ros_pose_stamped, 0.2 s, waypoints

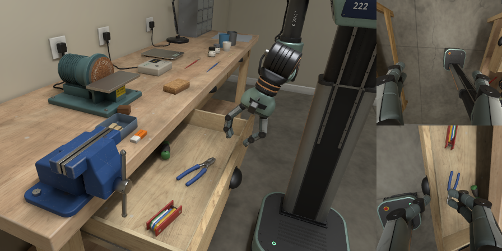R 400 -309 190, 13 -30 -94, -5 -95 30, 34, tips 0 -26 146, 12 25 146, -12 25 147. L 314 328 614, 0 0 -100, 0 -100 0, 126, tips 0 75 145, 12 -74 147, -12 -74 147. Camera 1059 -210 577, -82 -32 -48, -38 92 4
right_pose: {position: {x: 0.3997, y: -0.3095, z: 0.1897}, orientation: {x: 0.986, y: -0.017, z: 0.066, w: 0.153}}
right_gripper: {position: 0.0335}
right_thumb: {thumb_x: 0.0000, thumb_y: -0.0256, thumb_z: 0.1456}
right_index: {index_x: 0.0115, index_y: 0.0252, index_z: 0.1464}
right_middle: {middle_x: -0.0115, middle_y: 0.0249, middle_z: 0.1466}
left_pose: {position: {x: 0.3135, y: 0.3283, z: 0.6141}, orientation: {x: 1.000, y: 0.000, z: 0.000, w: 0.002}}
left_gripper: {position: 0.1261}
left_thumb: {thumb_x: 0.0000, thumb_y: 0.0751, thumb_z: 0.1454}
left_index: {index_x: 0.0115, index_y: -0.0741, index_z: 0.1465}
left_middle: {middle_x: -0.0115, middle_y: -0.0741, middle_z: 0.1465}

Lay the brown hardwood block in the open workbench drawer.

right_pose: {position: {x: 0.3997, y: -0.3094, z: 0.2447}, orientation: {x: 0.985, y: -0.014, z: 0.069, w: 0.158}}
right_gripper: {position: 0.0337}
right_thumb: {thumb_x: 0.0000, thumb_y: -0.0252, thumb_z: 0.1451}
right_index: {index_x: 0.0115, index_y: 0.0250, index_z: 0.1464}
right_middle: {middle_x: -0.0115, middle_y: 0.0247, middle_z: 0.1467}
left_pose: {position: {x: 0.3135, y: 0.3283, z: 0.6691}, orientation: {x: 1.000, y: 0.000, z: 0.000, w: 0.002}}
